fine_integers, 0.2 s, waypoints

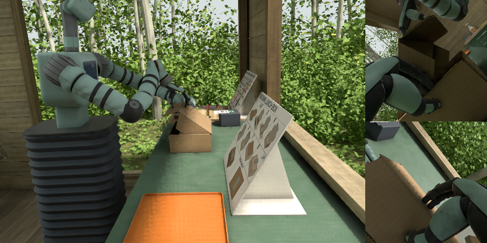R 476 5 183, -1 0 -100, 100 3 -1, 50, tips 13 8 104, 18 71 105, 3 71 105. L 520 135 79, 5 -71 -70, -4 70 -71, 19, tips 13 -25 105, 17 -55 105, 4 -57 106. Base. Camera 505 -1352 434, -1 97 -24, 100 0 -6
47616,486,18284,-21804,-22500,119,5006,1279,818,10442,1806,7073,10506,328,7094,10519,51989,13512,7863,-806,28674,-12032,1850,1274,-2476,10485,1738,-5511,10550,355,-5661,10565,0,0,0

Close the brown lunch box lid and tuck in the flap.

47538,804,18237,-21832,-22440,154,4966,1315,820,10440,1815,7045,10509,333,7084,10516,51999,13362,7321,-808,28777,-11884,1522,1288,-2416,10487,1832,-5337,10545,358,-5217,10462,0,8,-2
